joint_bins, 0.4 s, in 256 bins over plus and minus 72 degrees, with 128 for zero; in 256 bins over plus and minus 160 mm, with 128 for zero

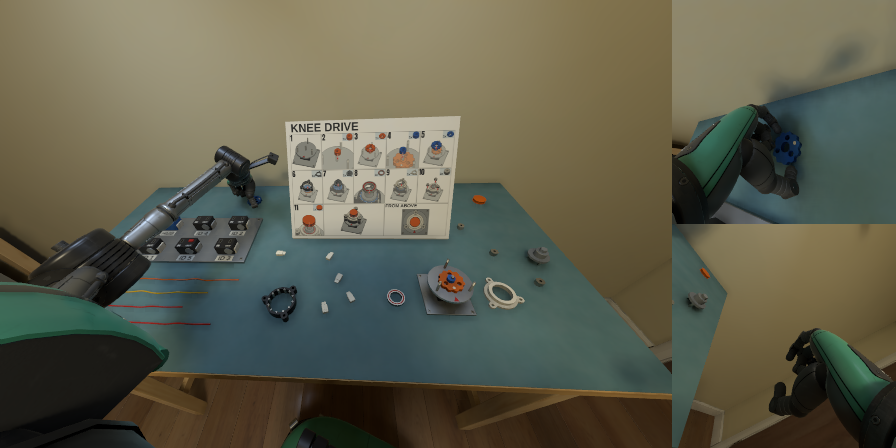R joints 113 119 -121 135 -1 -27 54, 455 -438 132, 62 -34 -71, 79 23 57, 22, tips 17 21 107, 17 73 108, 6 44 75, -10 40 66, -22 39 59. L joints 49 55 -32 70 33 -71 52, 593 539 3, -1 -1 -100, -67 -74 1, 36, tips 15 -12 112, 15 -82 113, 7 -44 74, -10 -40 66, -21 -39 59. Torso joints 242. Base. Head 22 36. Camera 136 33 450, 67 30 -68, 37 -93 -5

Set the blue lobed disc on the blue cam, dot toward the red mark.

128 128 128 128 128 128 128 59 128 128 128 128 128 128 128 128 128 128 128 128 128 128 128 127 128 128 127 127 130 129 58 128 119 127 129 137 126 128 128 126 128 128 125 128 128 126 128 128 128 128 128 128
